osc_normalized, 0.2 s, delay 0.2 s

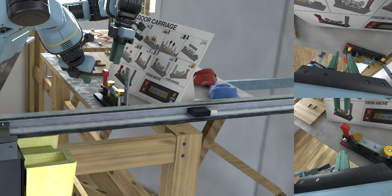R 387 8 85, 21 66 -72, 95 -30 0, 0. L 459 141 130, -18 -10 -98, 56 -83 -2, 26. Base. Camera 674 -1553 555, -5 95 -31, 99 8 8

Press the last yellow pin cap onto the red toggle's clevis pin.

[0.019, -0.080, 0.080, -0.054, 0.016, 0.018, 0.33, -0.061, 0.123, 0.050, 0.016, -0.051, 0.067, -0.14, 0.000, 0.000, 0.000]
